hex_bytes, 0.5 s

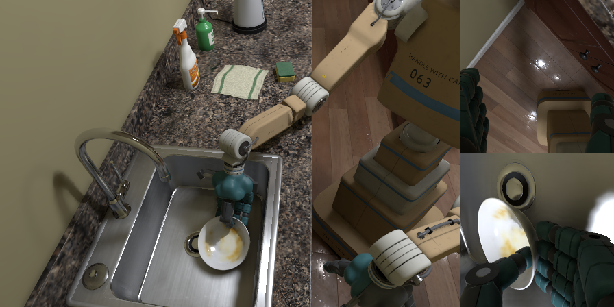R -69 882 460, -12 91 -40, 26 42 87, 0, tips 0 -14 179, 43 8 183, 14 8 183, -14 8 183, -43 8 183. L 253 811 198, 0 100 0, -58 0 82, 156, tips 0 97 180, 43 -93 183, 14 -93 183, -14 -93 183, -43 -93 183. Camera 1650, -6 77 64, 100 8 0

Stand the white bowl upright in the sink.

80885286C800800800FFF800800800800800800800800800800800800800800800800800800800800800000800800800800800800800800800800800800800800800
